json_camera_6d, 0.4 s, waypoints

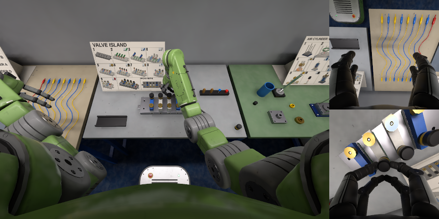R 37 -98 806, 0 47 88, -87 -44 23, 21, tips 18 -18 146, 18 19 145, -18 5 145, -18 -5 145. L -574 -32 590, 0 47 88, -100 0 0, 126, tips 18 74 147, 18 -74 147, -18 -74 147, -18 74 147. Base. Head 0 62. Camera 760, 0 -47 -88
{"right": {"position": [0.037, -0.098, 0.806], "rotation": [-0.491, 0.770, -0.407, -0.871, -0.435, 0.227], "gripper": 0.021, "thumb": [0.018, -0.018, 0.146], "index": [0.018, 0.019, 0.145], "middle": [-0.018, 0.005, 0.145], "ring": [-0.018, -0.005, 0.145]}, "left": {"position": [-0.574, -0.032, 0.590], "rotation": [-0.001, 0.884, -0.468, -1.000, -0.002, -0.001], "gripper": 0.126, "thumb": [0.018, 0.074, 0.147], "index": [0.018, -0.074, 0.147], "middle": [-0.018, -0.074, 0.147], "ring": [-0.018, 0.074, 0.147]}, "base": [0.000, 0.000, 0.000], "head": [0.001, 1.082]}

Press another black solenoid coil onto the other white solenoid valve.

{"right": {"position": [0.037, -0.095, 0.813], "rotation": [-0.491, 0.770, -0.407, -0.871, -0.435, 0.226], "gripper": 0.006, "thumb": [0.018, -0.002, 0.139], "index": [0.018, -0.004, 0.136], "middle": [-0.018, -0.016, 0.133], "ring": [-0.018, 0.016, 0.133]}, "left": {"position": [-0.574, -0.032, 0.590], "rotation": [-0.001, 0.883, -0.469, -1.000, -0.002, -0.001], "gripper": 0.126, "thumb": [0.018, 0.074, 0.147], "index": [0.018, -0.074, 0.147], "middle": [-0.018, -0.074, 0.147], "ring": [-0.018, 0.074, 0.147]}, "base": [0.000, 0.000, 0.000], "head": [0.000, 1.081]}
